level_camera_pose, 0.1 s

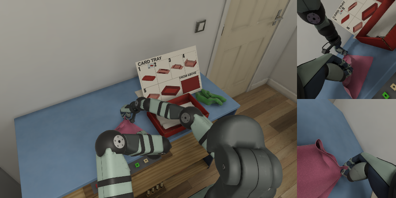R -127 885 725, -5 100 3, -84 -5 54, 0, tips 14 38 102, 16 49 105, 3 46 104, -11 43 102. L -28 850 549, -13 96 26, 41 29 -86, 0, tips 14 -39 102, 20 -43 105, 3 -45 104, -11 -40 102. Base. Camera 911, 0 71 71, 100 0 0
R468721431495600503416495554000t500500500i500500500m500500500r500500500 L493712387487596526541529414000t500500500i500500500m500500500r500500500 B500500500

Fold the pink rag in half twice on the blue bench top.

Rt499493501i501501499m500506500r500508500 L493713388487596526541529414000t501488494i497510496m501503498
